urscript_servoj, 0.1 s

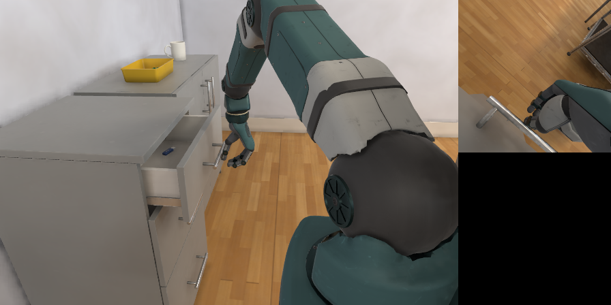R joints 68 59 69 52 112, 323 -581 33, 60 0 -80, -80 0 -60, 8, tips 15 35 125, 21 58 125, 4 58 125. Torso joints 480. Camera 160 277 492, 16 -88 -45, -99 -16 -4
servoj([1.1848, 1.0328, 1.2097, 0.9034, 1.9568])
rq_move(233)
set_thumb([0.015, 0.035, 0.125])
set_index([0.021, 0.058, 0.125])
set_middle([0.004, 0.058, 0.125])
set_torso([0.480])

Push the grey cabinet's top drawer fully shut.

servoj([1.1109, 1.0923, 1.0870, 0.9617, 2.0293])
rq_move(211)
set_thumb([0.015, 0.027, 0.126])
